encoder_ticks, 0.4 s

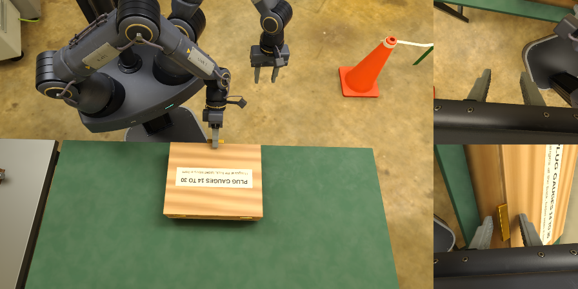R joints -70 76 -6 89 -55 57 48, 363 154 105, 59 -33 -74, 65 -36 67, 40. L joints 44 -4 7 127 -10 41 -57, 286 380 232, 15 -7 -99, -42 -91 0, 45. Torso joints 591. Base. Camera 702 -6 1002, -34 16 -93, 45 89 -1
1248,2907,1975,3056,1424,2693,2592,40,2548,1999,2126,3490,1933,2516,1401,45,591,0,0,2048

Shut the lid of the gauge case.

1238,2894,1984,3059,1434,2708,2588,50,2548,1999,2126,3490,1933,2516,1401,45,591,0,0,2048
